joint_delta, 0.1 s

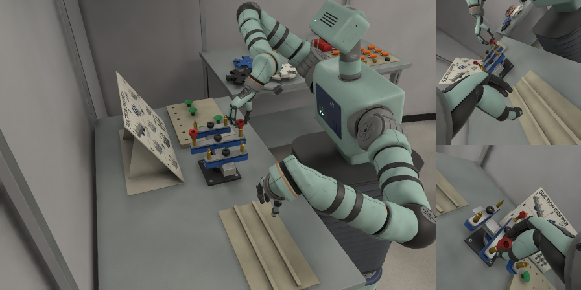R joints 135 51 -93 124 105 -81 119, 430 -1 165, 0 2 -100, 98 20 0, 21, tips 13 22 106, 18 56 106, 4 56 106. L joints 39 82 -1 99 157 -115 -14, 441 356 139, 1 0 -100, -13 99 0, 36, tips 13 -15 104, 18 -64 105, 3 -63 105. Torso joints 179. Base. Camera 656 911 750, -13 -80 -58, -98 18 -3

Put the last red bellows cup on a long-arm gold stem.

R500500500500499500500498t500501500i500499500m500499500 L501500499500500500500501t500500500 B500500500
